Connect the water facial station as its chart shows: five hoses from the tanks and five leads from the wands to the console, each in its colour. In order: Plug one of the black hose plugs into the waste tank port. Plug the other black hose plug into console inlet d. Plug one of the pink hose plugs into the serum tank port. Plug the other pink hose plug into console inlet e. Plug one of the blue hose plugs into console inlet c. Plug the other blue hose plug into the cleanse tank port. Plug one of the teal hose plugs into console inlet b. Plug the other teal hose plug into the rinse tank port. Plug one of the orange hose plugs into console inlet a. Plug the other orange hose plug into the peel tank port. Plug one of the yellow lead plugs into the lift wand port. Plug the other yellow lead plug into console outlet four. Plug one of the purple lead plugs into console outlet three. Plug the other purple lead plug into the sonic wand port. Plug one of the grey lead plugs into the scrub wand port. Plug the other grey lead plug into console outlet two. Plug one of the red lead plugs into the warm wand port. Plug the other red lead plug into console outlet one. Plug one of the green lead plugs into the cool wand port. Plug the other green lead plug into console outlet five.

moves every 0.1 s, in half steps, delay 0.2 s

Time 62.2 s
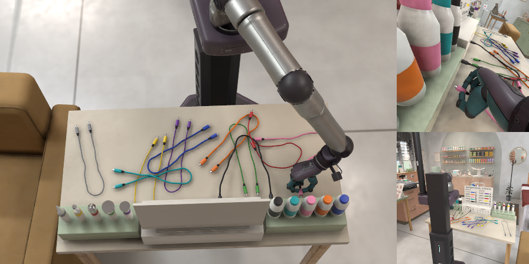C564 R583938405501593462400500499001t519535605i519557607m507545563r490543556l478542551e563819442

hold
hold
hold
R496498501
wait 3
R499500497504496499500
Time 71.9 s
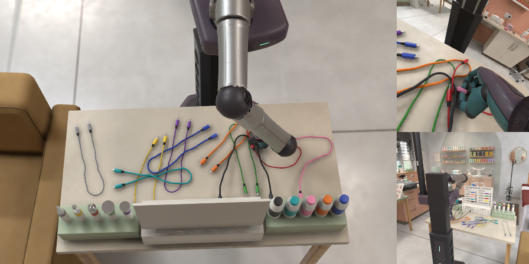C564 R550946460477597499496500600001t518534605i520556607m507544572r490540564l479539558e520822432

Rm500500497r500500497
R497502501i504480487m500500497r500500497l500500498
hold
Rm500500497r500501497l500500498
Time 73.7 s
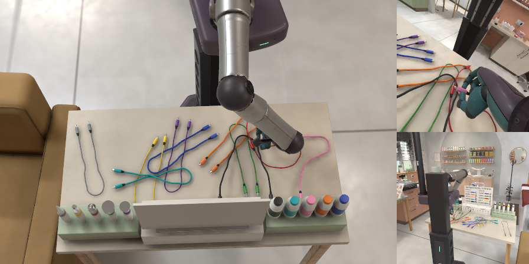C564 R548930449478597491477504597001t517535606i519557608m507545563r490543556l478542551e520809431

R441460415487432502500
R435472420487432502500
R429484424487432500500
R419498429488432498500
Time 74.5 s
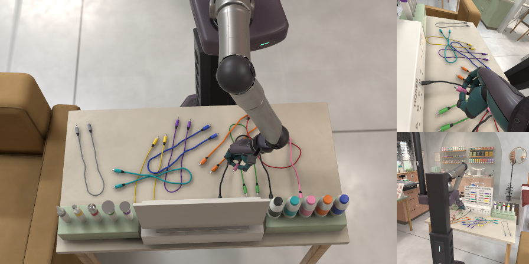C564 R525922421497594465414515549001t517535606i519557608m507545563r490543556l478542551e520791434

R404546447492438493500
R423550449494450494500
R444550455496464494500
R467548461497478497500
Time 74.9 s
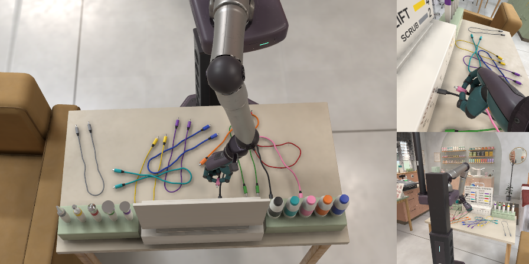C564 R510929410515591462403521512001t517535606i519557608m507545563r490543556l478542551e513791434

R484540467
R495526479498496499500
hold
hold
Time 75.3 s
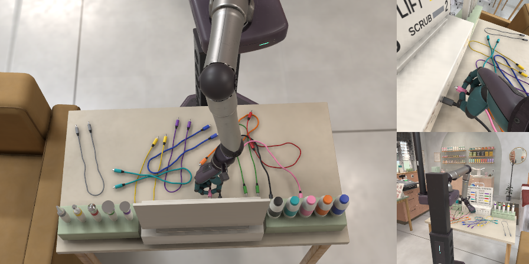C564 R504937403522590463403523499001t517535606i519557608m507545563r490543556l478542551e509798433

hold
R498500499508496501500
R498498495516492502500
R499498491519490500500
R501498492515492499500
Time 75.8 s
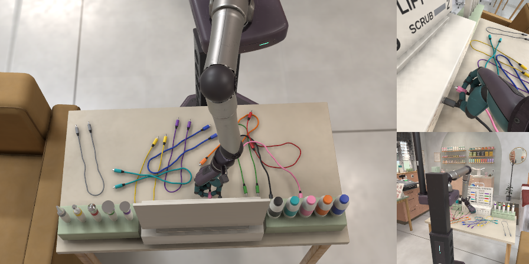C564 R504938402522591464403523499001t517535606i519557608m507545563r490543556l478542551e509799433

R501498492
R500498494
R498498493
R499498491
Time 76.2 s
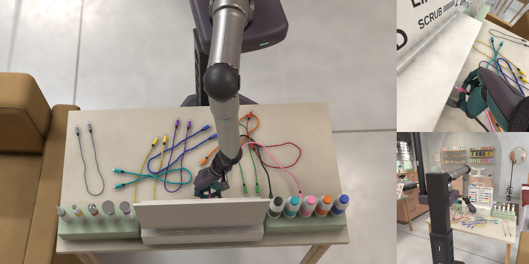C564 R504938401523594473403523496001t517535606i519557608m507545563r490543556l478542551e511798433

R499496491
R501496492
hold
Rt504521487i505479485
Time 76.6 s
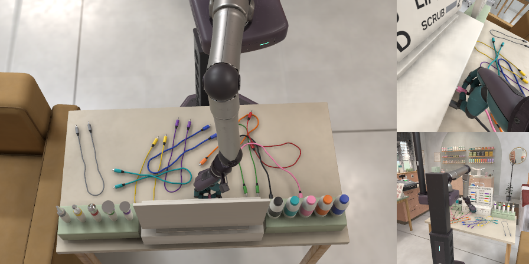C564 R504938400523594474403523496000t517535606i519557608m507545563r490543556l478542551e511798433

hold
hold
R499498504
R499498510
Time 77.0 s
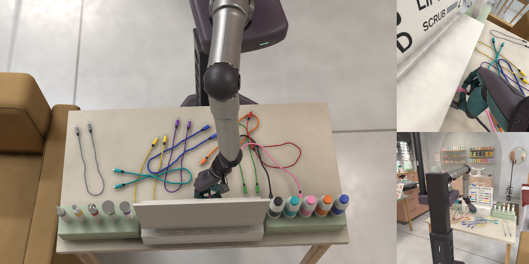C564 R504938399523594474403523496000t517535606i518557608m507545563r490543556l478542551e511798433

R499498515
R500498519
hold
hold
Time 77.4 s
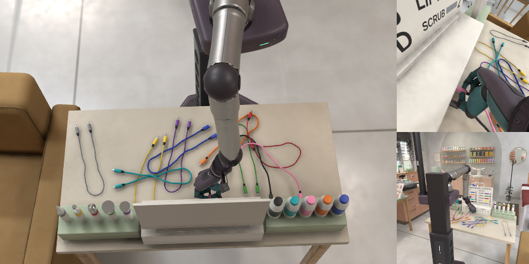C564 R504938400523594474403523496000t518535606i518557608m507545563r490543556l478542551e511798433

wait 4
R499500504
hold
R501500504
hold
hold
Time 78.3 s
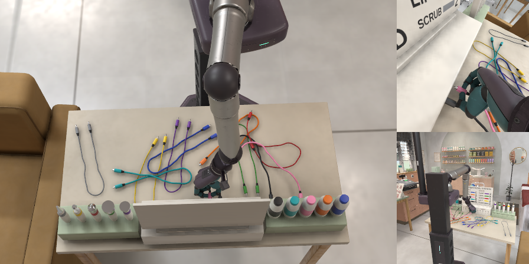C564 R504938402523594474403523496000t518535606i518557608m507545563r490543556l478542551e511797433

hold
R498498499506498500500
R499496497510498501500
R498496493508498501500
R500496494
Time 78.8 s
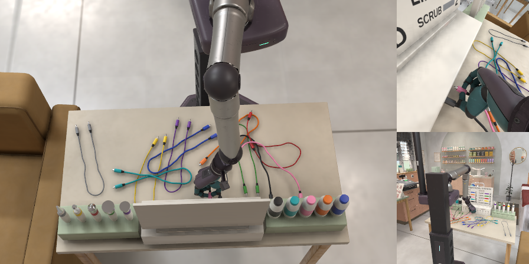C564 R504938402523594476403523496000t518535606i518557608m507545563r490543556l478542551e511797433

R501498492
R501498492
R499498491
R499496491
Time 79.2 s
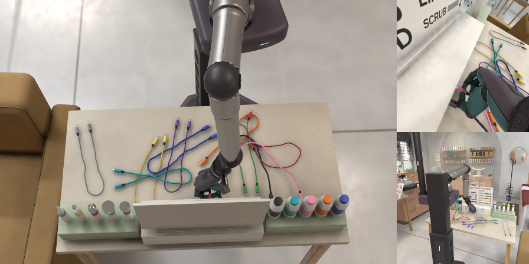C564 R504937401523595478403523496000t518535606i518557608m507545563r490543556l478542551e511797433

hold
hold
hold
R500498494
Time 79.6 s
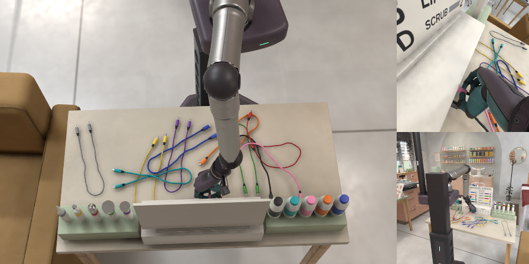C564 R504937400523595479403523497000t517535606i518557608m507545563r490543556l478542551e511797433

R500496489
R500496487
R502496484
R502496482
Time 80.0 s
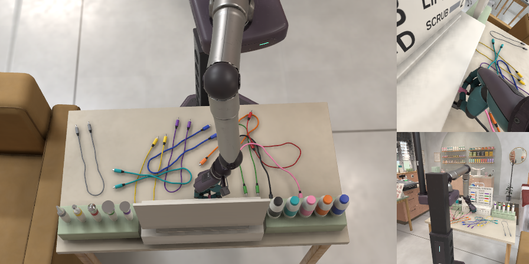C564 R504937399523595479403523497000t517535606i518557608m507545563r490543556l478542551e511797433

R503496480
R503496480
R502496482
hold
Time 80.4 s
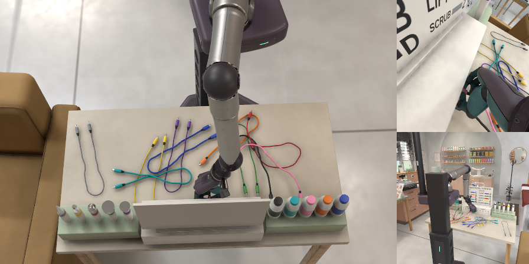C564 R504937398523595479403523497000t516535606i518557608m507545563r490543556l478542551e511798433

hold
R502496488
R502496494
R500496500
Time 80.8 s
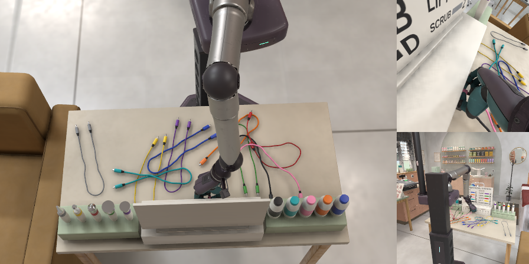C564 R504937398523595479403523497000t516535606i518557608m507545563r490543556l478542551e511798433

R501498504
R501498504
hold
hold
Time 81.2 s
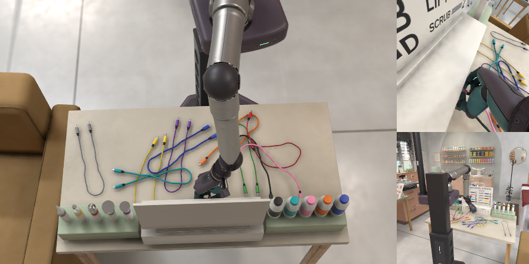C564 R504937398523595478403523497000t517535606i518557608m507545563r490543556l478542551e511798433

hold
R499498502t501511494i502488493
Rt499500500i500499500
Rt500498500i499502500
R500498500t500496500i497504499
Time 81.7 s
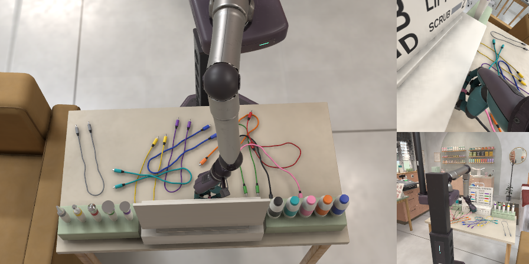C564 R504937398523595478403523497001t518535606i521557609m507545563r490543556l478542551e511797433

Rt500492501i498509499m500499503r500499502l500499501
Rt500491502i498509499m500500506r500497503l501498505
Rt500497500i499505500m500499507r500499505l500499503
Rt500501499i500500499m500500506r500499503l501498503
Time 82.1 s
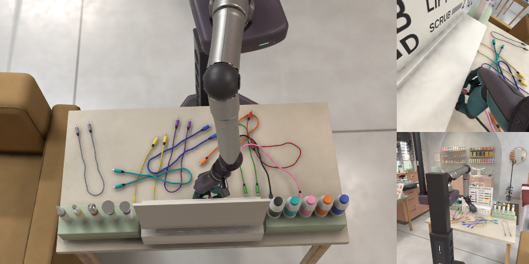C564 R504937398523595478403523496011t517528607i518565608m507544565r490542557l478541552e511797433

R499490504i500499500m499500505r500500502l501498503
R495474507r500500502
R495456521501500504500m500500502r500500502
R496444541500498511500r500500502l500500502
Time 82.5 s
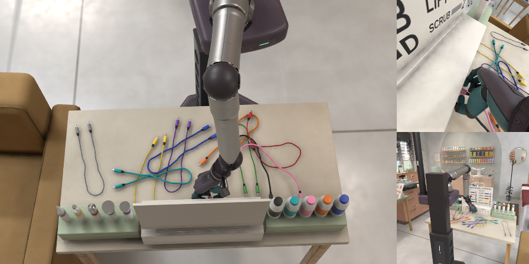C564 R504936398523595478403523496013t517527606i517567608m506544573r490541561l479539557e511797433

R500444559498486516500r500500502
R501452570495466515500r500500502
R500466572493448513500r500500502l500501501
R499478568494438506500
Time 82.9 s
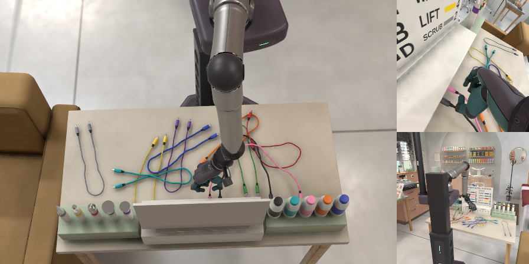C564 R503928405518596479402517492013t517528606i517567608m506544574r490541564l479538559e513789435

R499484561492434504500
R501486558493432502500
R501490556494432500500
R504494554492432497500
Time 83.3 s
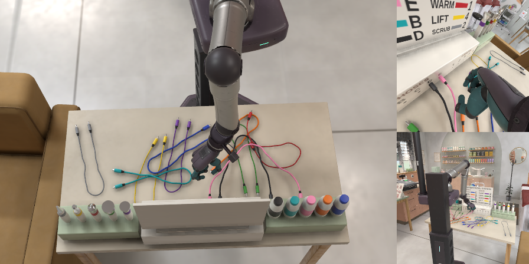C564 R503924417520596482410511457013t517528606i517567608m506544574r490541566l478539560e512785436

R502498554492434497500
R501502556492432497500
R501506556492432497500
R501510556493432495500
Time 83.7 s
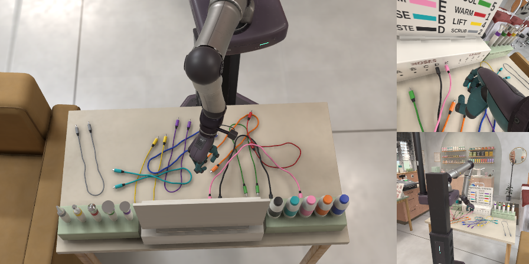C564 R503923426527596488434509425013t517528606i517567608m506544574r490541566l478539560e499786438

R501514556493432495500
R499518557493434495500
R500520555493434495500
R501522556496432494500
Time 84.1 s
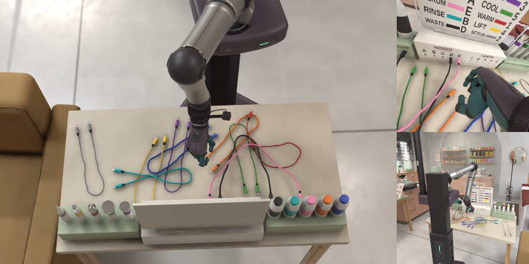C564 R504925435531595496469506405013t517528606i517567608m506544574r490541566l478539560e488791440

R501522556496432494500
R501526556496432492500
R500526555496436492500
R500526553498440493500
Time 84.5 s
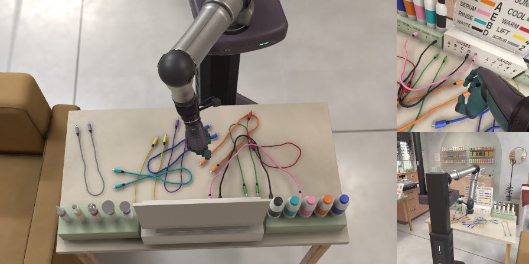C564 R504928445534594506509504400013t517528606i517567608m506544574r490541566l478539560e481796442

R501522545498448495500
R501516534499460496500
R501510522499474497500
R500504513
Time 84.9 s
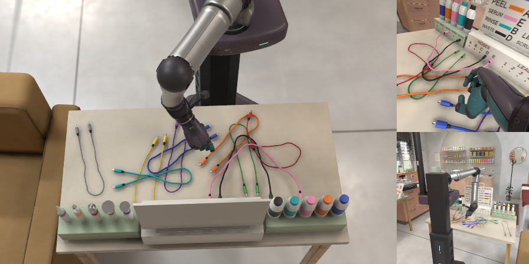C564 R504933453533593516542501409013t517528606i517567608m506544574r490541566l478539560e480803442

R500502506
hold
hold
hold
hold
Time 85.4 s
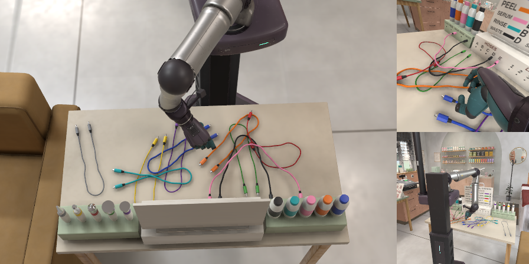C564 R504934455532593519549500413013t517528606i517567608m506544574r490541566l478539560e481805441

hold
R502498501
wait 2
R510512514
R518524528
R523540538500498500500
R521548535
R519546519
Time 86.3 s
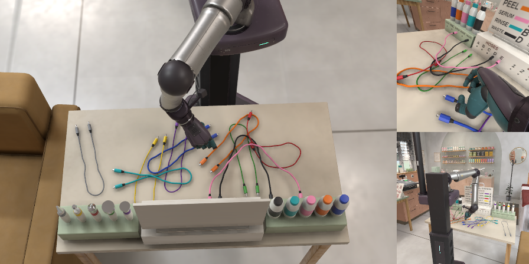C564 R505936457533593519549500413013t517528606i517567608m506544574r490541566l478539560e480807441

R516538503
R511526493
R506518494
hold
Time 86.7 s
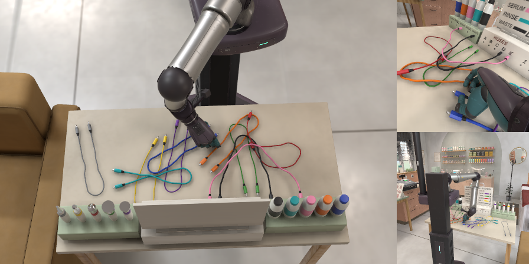C564 R509943461532593519550501413013t517528606i517567608m506544574r490541566l478539560e480816442

hold
hold
hold
hold
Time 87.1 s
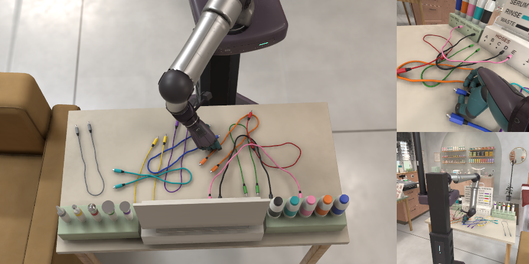C564 R509945460532593519550500413012t517528606i517567608m506544574r490541566l478539560e480818441

hold
Ri500499500
hold
hold
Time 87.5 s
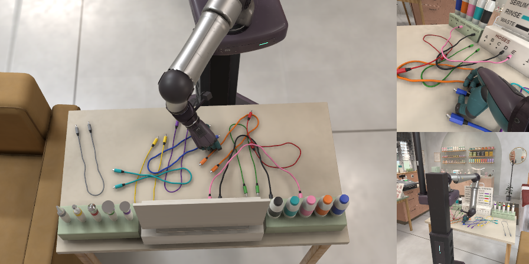C564 R509946460532593519550500413012t517528606i517567608m506544574r490541566l478539560e480818441

hold
hold
hold
hold
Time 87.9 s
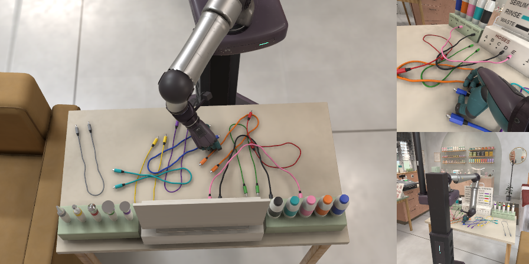C564 R509946460533593519550500413012t517528606i517566608m506544574r490541566l478539560e480818441

hold
hold
hold
hold
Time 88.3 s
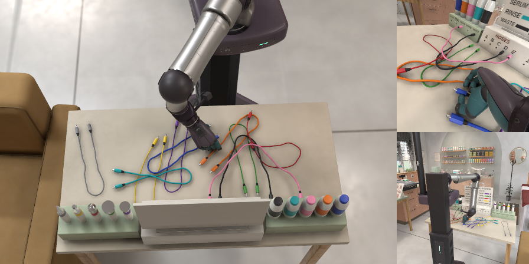C564 R509946460532593519550500413012t517528606i517566608m506544574r490541566l478539560e480818441

Rt501505500i501495500
hold
Rt500504500
Ri500495500
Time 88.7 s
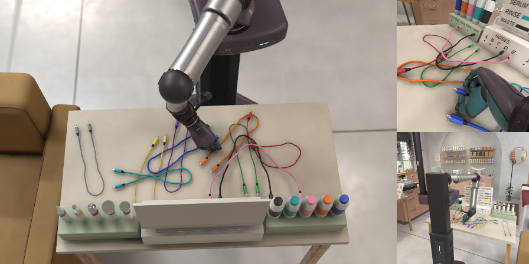C564 R509945460533593519550500413009t517530606i518564608m506544574r490541566l478539560e480818441

Rt500501500i500495500
Rt500502500i500495500
Rt500503500i501495500
Rt500499500i500499499
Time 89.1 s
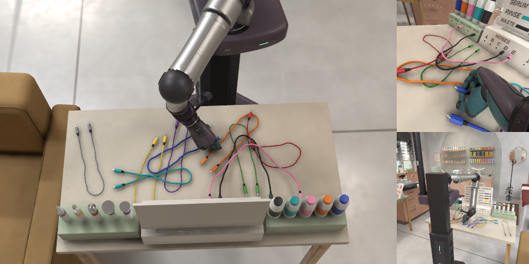C564 R510945459533593519550500413004t518533606i518560608m506544574r490541566l478539560e480818441

Rt501508496i502491495m500500498r500500499l500500499
Rt502516491i503484490m500500497r500500497l501500497
Rt503521487i504480487m500500497
Rm500500497r500500497l501501497
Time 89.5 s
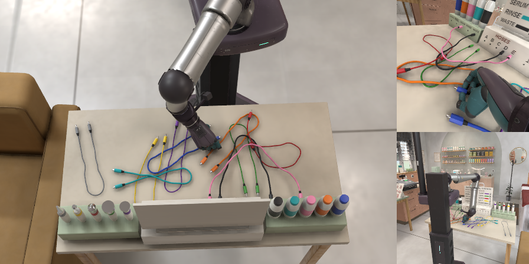C564 R510946460532593519550500413001t518535606i519558607m506544573r490541565l478539559e480818441

Rm500500497r500500497
Rm500500497l500500498
Ri504480487m500500497r500500497l500500498
hold
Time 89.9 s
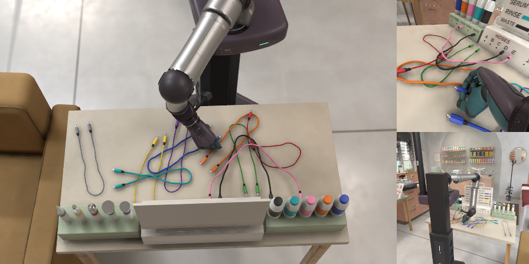C564 R510945460532593519550500413000t518536606i519558608m507544569r490541561l479540555e480818441

Rm500500497r500501497l500501498
hold
hold
R499490502t503520487m500501498r499501499l500501498
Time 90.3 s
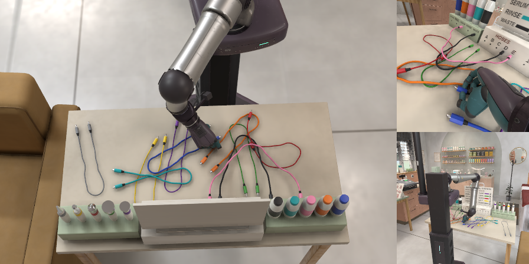C564 R510945460532593519550500413000t518536606i518558608m507544565r490541558l479541553e480818441

R498474499
R495446490500502500500
R489418477500504500500
R468398465498510499500
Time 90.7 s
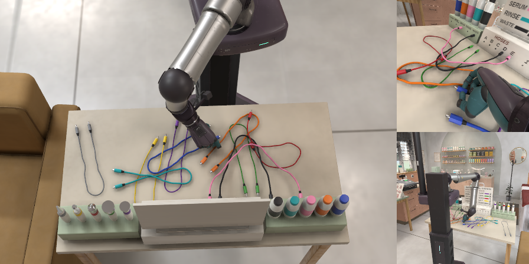C564 R509943459532593519550500413000t518536606i518558608m507545563r490542557l478542551e480816441

R439386463498518499500
R415382465499524497500
R401382469499528497500
R396382470497530497500
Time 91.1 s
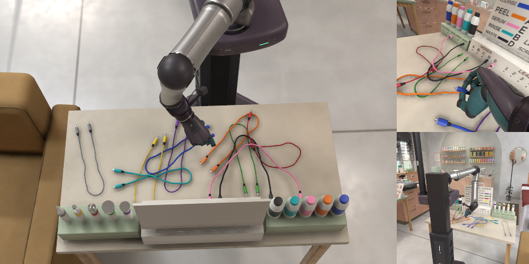C564 R503926453533593516544500410001t518536606i518558608m507545563r490542556l478542551e481799442

R396380470496530499500
R401376469496530499500
R404372470496530499500
R409368474496530499500
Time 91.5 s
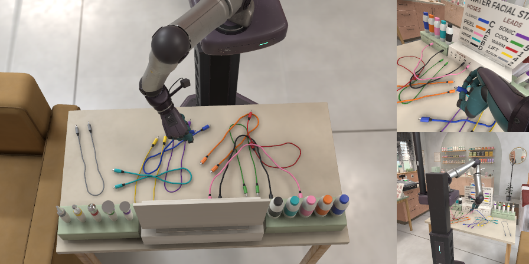C564 R485905447537593508527498404000t518536606i518558608m507545563r490542556l478542551e478780450

R413364476498530499500
R419360478498530499500
R426358476496530501500
R431354478496530501500
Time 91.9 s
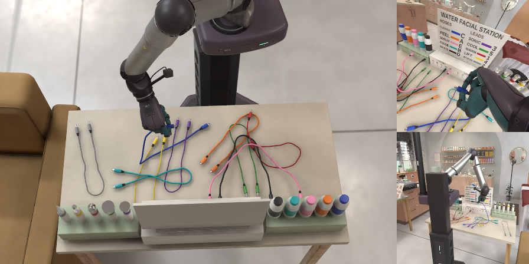C564 R469883442538593500510496401000t518536606i518558608m507545563r490542556l478542551e482762459

R439352480496528501500
R444348484497528501500
R448346486497530501500
R450344491497530501500
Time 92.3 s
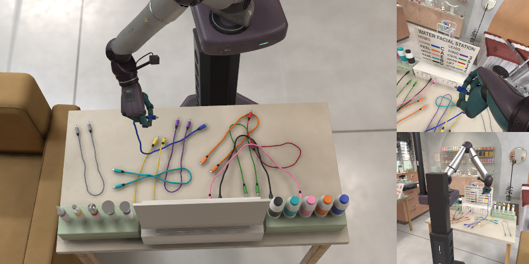C564 R457858437537593491492494401000t518536606i518558608m507545563r490542556l478542551e491746470

R451344495496530501500
R451346502496530501500
R445350510496532501500
R442368532496534501500
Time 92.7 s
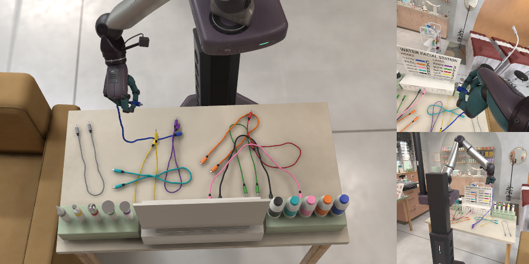C564 R448831435534593483475492404000t518536606i518558608m507545563r490542556l478542551e502735482

R437396563496538501500
R461462569497540501500
R500542547497542503500
R540604512497540503500
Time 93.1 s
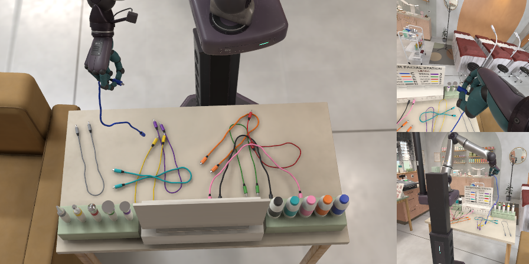C564 R438810441529592474455490411000t518536606i518558608m507545563r490542556l478542551e510729494

R564634487497536503500
R574638475499532502500
R578634470499528502500
R581626469499528502500
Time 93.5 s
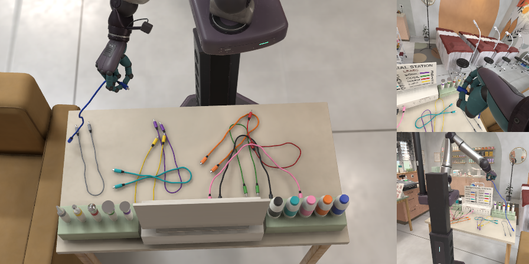C564 R443826443521591466436486424000t518536606i518558608m507545563r490542556l478542551e513727499

R582622467499528502500e513536398
R583622468499528502500e530554368
R587622465499530504500e555578344
R589624464499532504500e581602338
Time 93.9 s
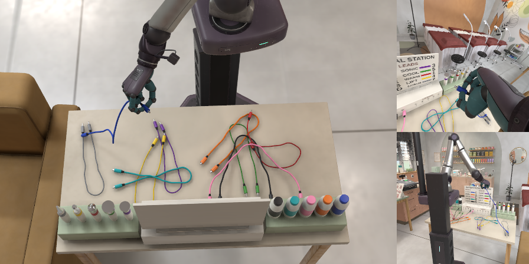C564 R457848437515591462425486436000t518536606i518558608m507545563r490542556l478542551e513730489

R592624463500532506500e611620348
R592624463498532506500e633634371
R594622461498532506500e649638404
R596622462499532504500e659638440
